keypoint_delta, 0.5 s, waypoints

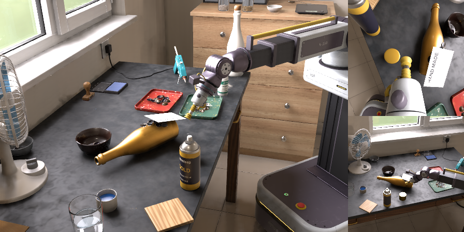R 26 584 1123, -54 73 -42, -82 -34 46, 40. Camera 716, -1 46 89, 100 3 0

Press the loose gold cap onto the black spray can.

R530522476484484489487479490
